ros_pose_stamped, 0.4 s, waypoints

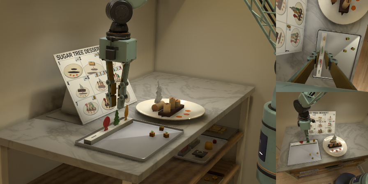R 758 263 117, 0 0 -100, -91 42 0, 22. Base. Camera 583 1933 608, 6 -96 -26, -100 -7 4
pose: {position: {x: 0.7579, y: 0.2630, z: 0.1168}, orientation: {x: 0.537, y: -0.844, z: 0.000, w: 0.002}}
gripper: {position: 0.0220}
base: {forward: 0.0000, left: 0.0000, turn_left: 0.000}

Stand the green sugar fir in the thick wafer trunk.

pose: {position: {x: 0.7580, y: 0.2631, z: 0.1085}, orientation: {x: 0.537, y: -0.844, z: 0.000, w: 0.000}}
gripper: {position: 0.0250}
base: {forward: -0.0001, left: 0.0000, turn_left: 0.000}
